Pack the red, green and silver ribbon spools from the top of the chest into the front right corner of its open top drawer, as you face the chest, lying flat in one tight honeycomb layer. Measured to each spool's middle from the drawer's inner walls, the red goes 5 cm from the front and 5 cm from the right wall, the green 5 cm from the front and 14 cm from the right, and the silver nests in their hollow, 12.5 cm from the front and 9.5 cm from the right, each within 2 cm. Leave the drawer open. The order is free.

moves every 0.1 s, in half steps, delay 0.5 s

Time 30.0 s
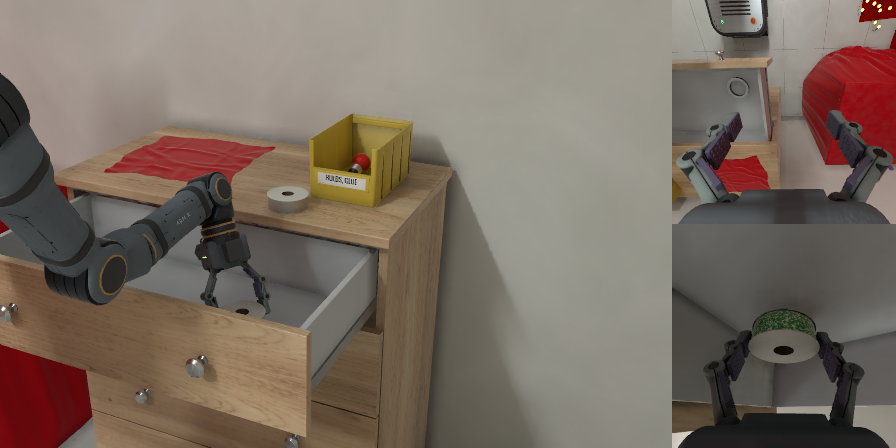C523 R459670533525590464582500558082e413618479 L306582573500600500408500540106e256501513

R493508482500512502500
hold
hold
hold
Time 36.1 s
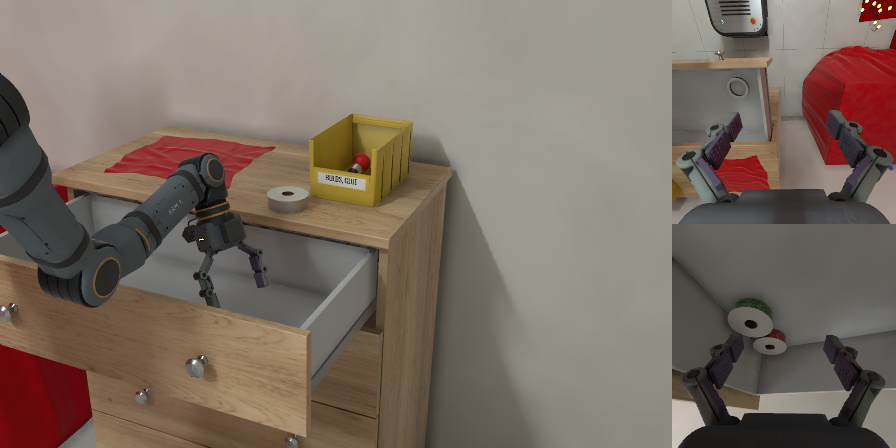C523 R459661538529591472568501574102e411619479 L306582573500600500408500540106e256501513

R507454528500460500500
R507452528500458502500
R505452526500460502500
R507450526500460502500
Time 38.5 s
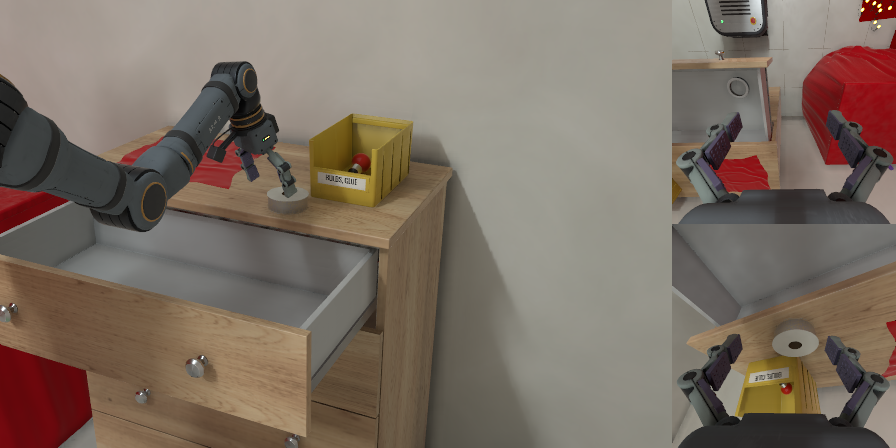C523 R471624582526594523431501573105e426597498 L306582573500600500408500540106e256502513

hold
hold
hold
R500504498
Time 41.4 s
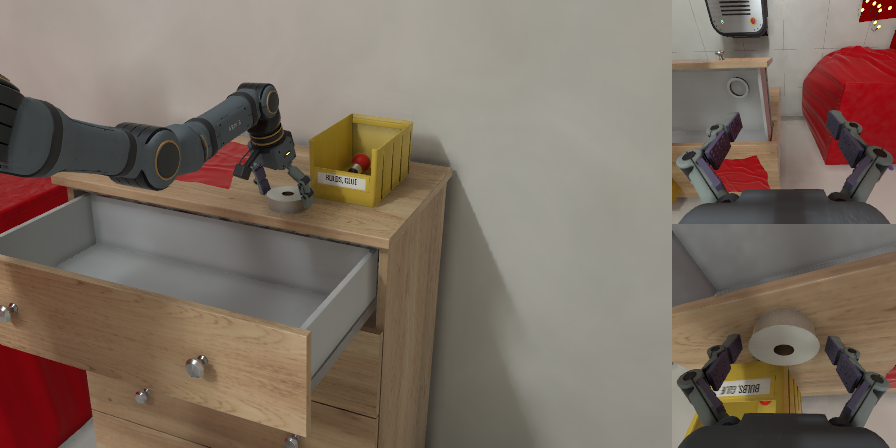C523 R477636593522594527422500562105e430585503 L306582573500600500408500540106e256502513

hold
R498490494500500500490
R498480492500500500490
R498466490500500500490
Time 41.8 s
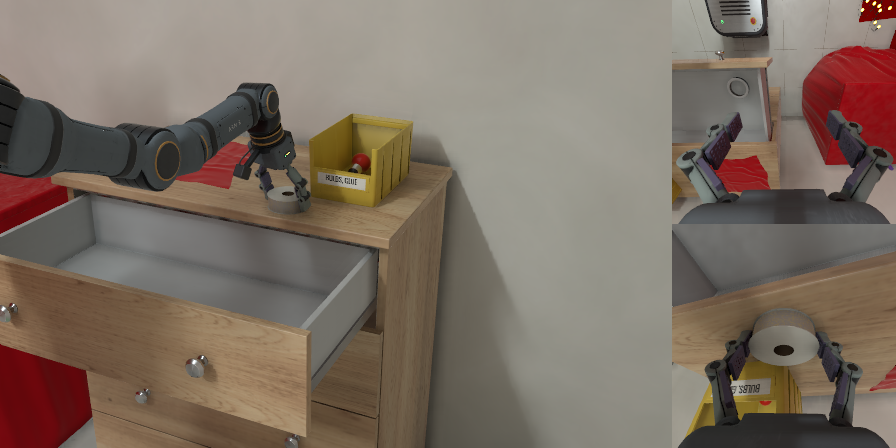C523 R477636593522594527422500562081e430585503 L306582573500600500408500540106e256502513

R497454486
R493448472500506500500
R490448454500514500500
R485464429500524500500
R484482411498530502500
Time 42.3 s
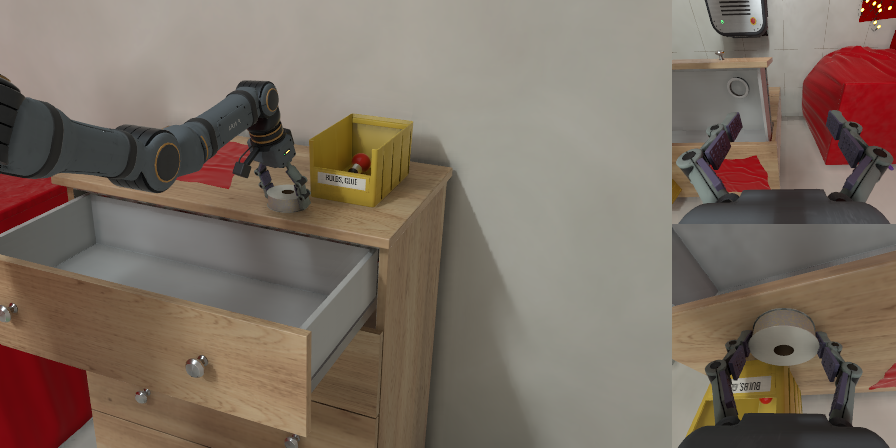C523 R477634593522594527422500562080e430585503 L306582573500600500408500540106e256502513

R484498401498534502500
R485506399498538502500
R488512404498540502500
R490518414496544502500
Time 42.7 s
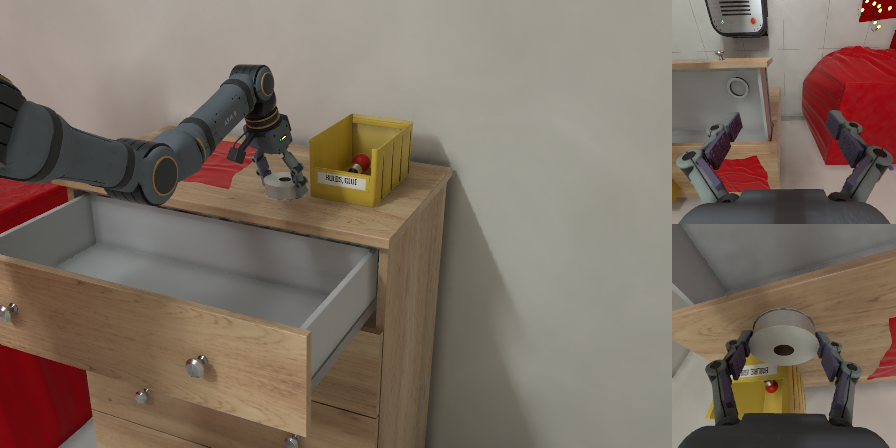C523 R476627589523594527424500565080e429590501 L306582573500600500408500540106e256502513

R493526428496544502500
R493532438496546500500
R496534448498546500500
R498534454498546500500
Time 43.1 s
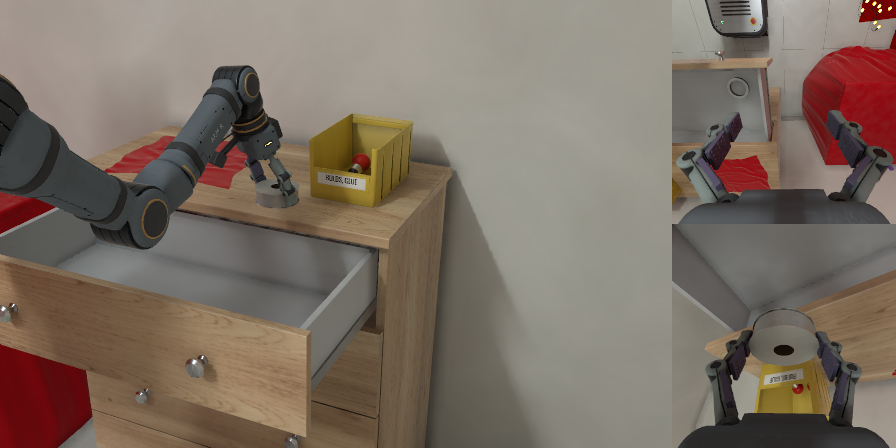C523 R473625574527593523437499578080e426603492 L306582573500600500408500540106e256502513

R500536460500544500500
R502538462500544500500
R504540466500544500500
R505540470500544502500
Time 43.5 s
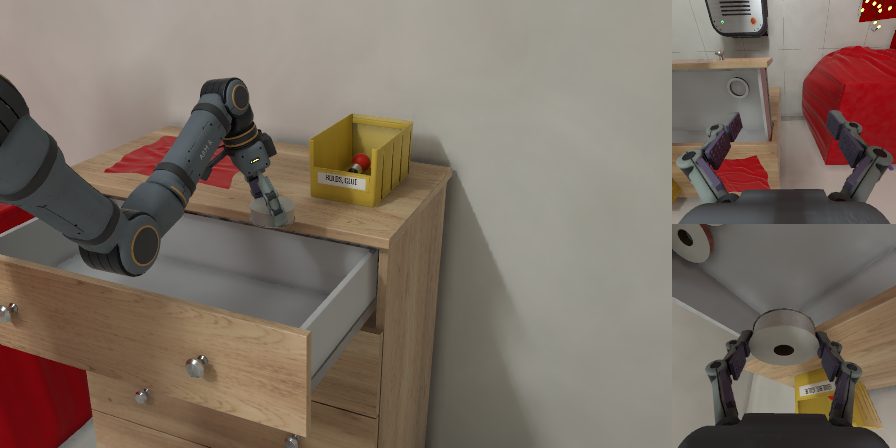C523 R471629559532594513462500593080e424610485 L306582573500600500408500540106e256501513

R505542472500544502500
R505544472500544500500
R505544472500544500500
R505542470500544500500
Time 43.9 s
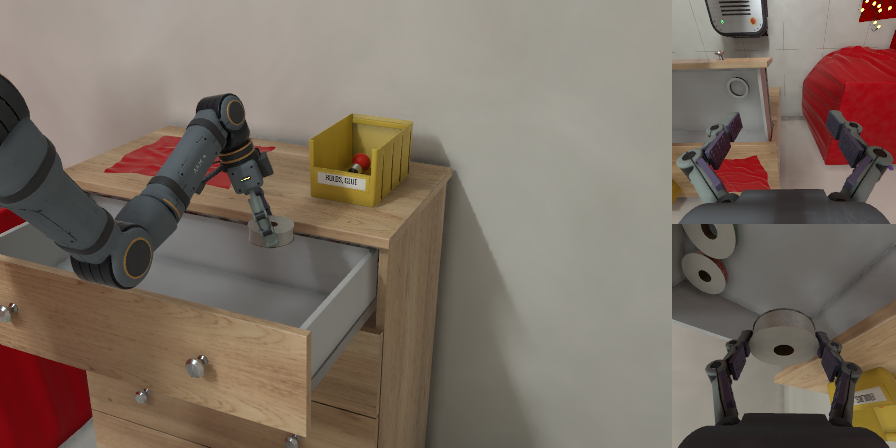C523 R471636553534594504489500599080e422614482 L306582573500600500408500540106e256501513

R505540472500544500500
R503538472500544500500
R503540472500544500500
R503542472502544502500
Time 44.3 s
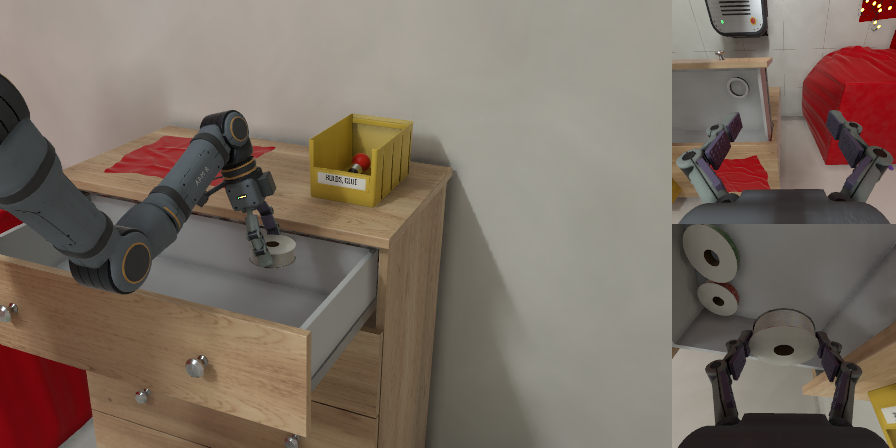C523 R472644548533594495516500599080e422615480 L306582573500600500408500540106e256501513

R503542472502544502500
R503540474502544500500
R503538478500544500500
R501536480500544500500
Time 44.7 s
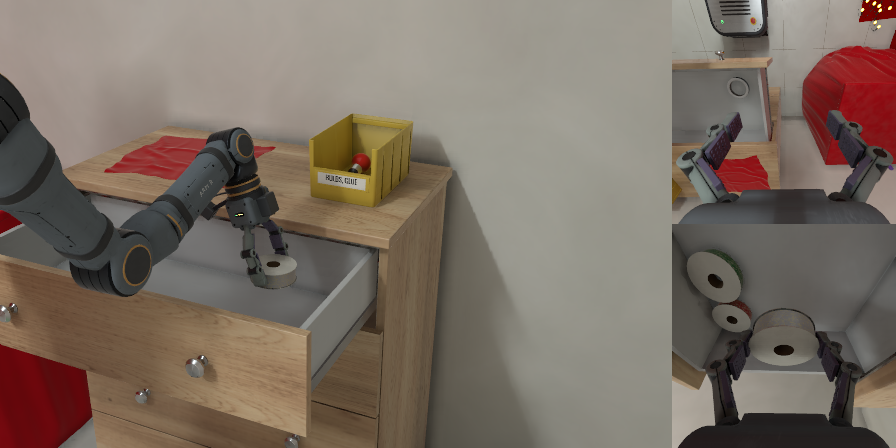C523 R473651544531594486541500591080e422615479 L306582573500600500408500540106e256501513

R501534484500544500500
R501530486500544500500
R501528486500544500500
R501526488500544500500
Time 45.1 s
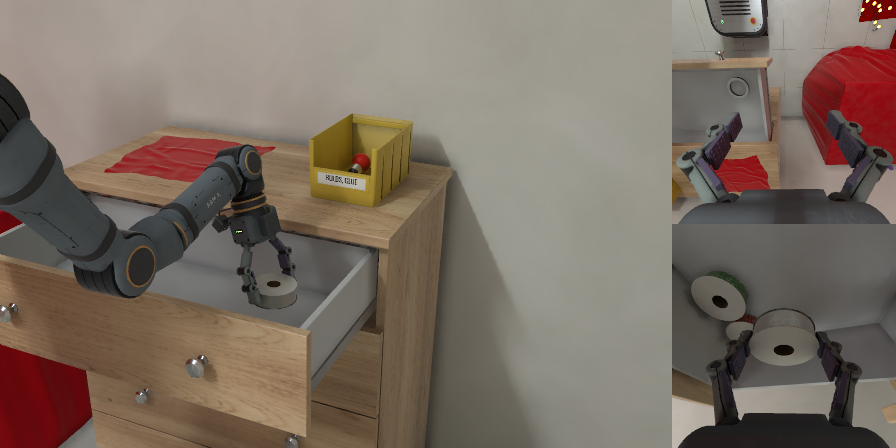C523 R473658540526594480562500579080e424615478 L306582573500600500408500540106e256501513

R502524490500544500500
R502522492500544500500
R502520494500542498500
R502518494500542498500
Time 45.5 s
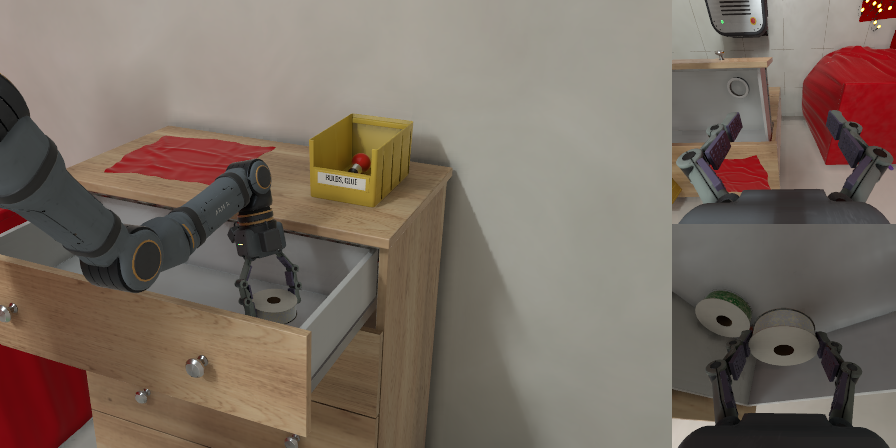C523 R474665537519594472582501557080e426614479 L306582573500600500408500540106e256501513

R500518496500544498500
R500518496500544500500
R500516496500542500500
R502514496500538500500
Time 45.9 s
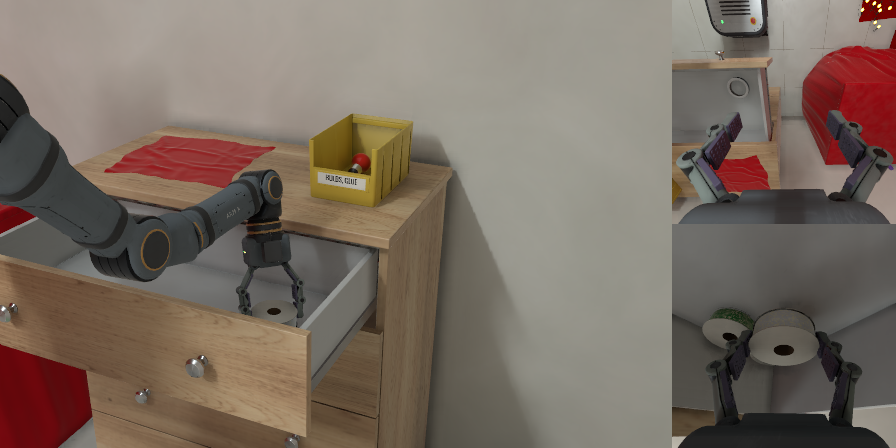C523 R474669535511594468593501536080e429611482 L306582573500600500408500540106e256501513

R502512494500532500500
R502508496500526500500
R500506496500518500500
R500502498500512500500
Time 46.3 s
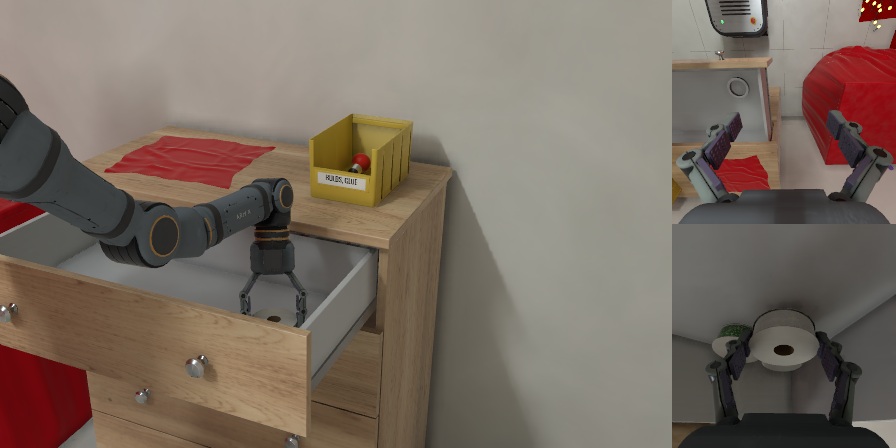C523 R474674535502594465600500507080e432607485 L306582573500600500408500540106e256502513

hold
hold
hold
hold
